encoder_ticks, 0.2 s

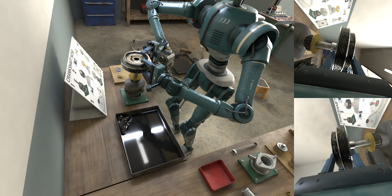R joints 85 41 -123 124 -43 -61 32, 484 -41 256, 83 56 2, 1 1 -100, 47. L joints 31 39 -42 102 -59 29 19, 507 38 257, 38 -93 0, -1 -1 100, 47. Torso joints 454. Base. Camera 766 667 699, -31 -64 -70, -93 34 11
3016,2518,649,3459,1555,1357,2411,47,2401,2490,1570,3211,1379,2374,2264,47,454,0,0,2048

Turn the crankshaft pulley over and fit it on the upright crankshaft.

3009,2519,647,3460,1543,1350,2408,37,2388,2486,1576,3212,1382,2376,2246,37,454,0,0,2048
